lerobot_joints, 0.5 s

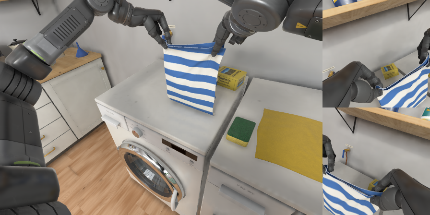R joints 125 -1 -87 74 -114 62 -97, 576 198 267, 24 41 -88, 94 13 32, 0, tips 14 39 125, 24 50 126, 7 51 126, -10 43 56, -22 42 51. L joints 131 69 -95 84 111 -60 12, 576 365 268, 21 -41 -89, -95 13 -28, 0, tips 15 -39 126, 23 -50 125, 8 -50 127, -10 -43 56, -22 -42 51. Torso joints 183. Head 36 32. Camera 148 56 425, 59 50 -63, 58 -81 -10
{"right_j1.pos": 124.9, "right_j2.pos": -0.6, "right_j3.pos": -87.0, "right_j4.pos": 74.4, "right_j5.pos": -113.8, "right_j6.pos": 61.6, "right_j7.pos": -97.2, "right_grip.pos": 0, "right_thumb_x.pos": 14.5, "right_thumb_y.pos": 39.0, "right_thumb_z.pos": 125.5, "right_index_x.pos": 23.7, "right_index_y.pos": 50.0, "right_index_z.pos": 125.6, "right_middle_x.pos": 7.2, "right_middle_y.pos": 50.7, "right_middle_z.pos": 126.1, "right_ring_x.pos": -10.2, "right_ring_y.pos": 43.1, "right_ring_z.pos": 56.0, "right_little_x.pos": -21.9, "right_little_y.pos": 41.5, "right_little_z.pos": 50.5, "left_j1.pos": 130.9, "left_j2.pos": 69.3, "left_j3.pos": -94.6, "left_j4.pos": 83.6, "left_j5.pos": 111.0, "left_j6.pos": -59.8, "left_j7.pos": 12.1, "left_grip.pos": 0, "left_thumb_x.pos": 14.9, "left_thumb_y.pos": -38.8, "left_thumb_z.pos": 125.6, "left_index_x.pos": 23.3, "left_index_y.pos": -50.4, "left_index_z.pos": 125.4, "left_middle_x.pos": 8.4, "left_middle_y.pos": -49.6, "left_middle_z.pos": 127.0, "left_ring_x.pos": -9.9, "left_ring_y.pos": -43.1, "left_ring_z.pos": 55.9, "left_little_x.pos": -21.7, "left_little_y.pos": -41.5, "left_little_z.pos": 51.2, "t1.pos": 182.8, "pan.pos": 36.3, "tilt.pos": 31.7}

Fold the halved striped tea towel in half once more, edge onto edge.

{"right_j1.pos": 123.0, "right_j2.pos": 0.6, "right_j3.pos": -90.3, "right_j4.pos": 88.3, "right_j5.pos": -118.8, "right_j6.pos": 66.5, "right_j7.pos": -83.3, "right_grip.pos": 0, "right_thumb_x.pos": 16.7, "right_thumb_y.pos": 60.9, "right_thumb_z.pos": 116.9, "right_index_x.pos": 20.7, "right_index_y.pos": 39.8, "right_index_z.pos": 121.9, "right_middle_x.pos": 5.5, "right_middle_y.pos": 41.3, "right_middle_z.pos": 121.2, "right_ring_x.pos": -10.4, "right_ring_y.pos": 43.3, "right_ring_z.pos": 55.9, "right_little_x.pos": -21.5, "right_little_y.pos": 41.5, "right_little_z.pos": 50.4, "left_j1.pos": 126.9, "left_j2.pos": 81.0, "left_j3.pos": -94.9, "left_j4.pos": 99.2, "left_j5.pos": 107.8, "left_j6.pos": -55.9, "left_j7.pos": 15.2, "left_grip.pos": 0, "left_thumb_x.pos": 16.7, "left_thumb_y.pos": -61.6, "left_thumb_z.pos": 116.9, "left_index_x.pos": 21.7, "left_index_y.pos": -42.0, "left_index_z.pos": 121.5, "left_middle_x.pos": 5.0, "left_middle_y.pos": -38.1, "left_middle_z.pos": 119.8, "left_ring_x.pos": -10.1, "left_ring_y.pos": -42.8, "left_ring_z.pos": 55.8, "left_little_x.pos": -21.3, "left_little_y.pos": -41.4, "left_little_z.pos": 51.6, "t1.pos": 182.8, "pan.pos": 36.2, "tilt.pos": 31.7}
